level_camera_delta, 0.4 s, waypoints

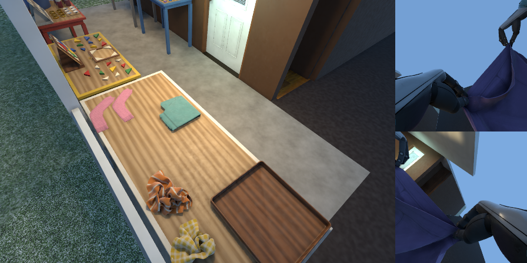R 1215 539 -400, 33 76 55, 38 -64 66, 0, tips 15 39 125, 22 49 125, 3 48 126. L 1003 540 -147, 64 76 6, -76 65 -7, 0, tips 17 -43 123, 21 -56 126, 5 -53 125. Base. Camera 1970, 3 77 64, 100 -4 0

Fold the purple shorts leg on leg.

R499499498500500500500t506540478i496474486m503486492 L499499499500500500500t504469482i498527486m500510494 B514495509
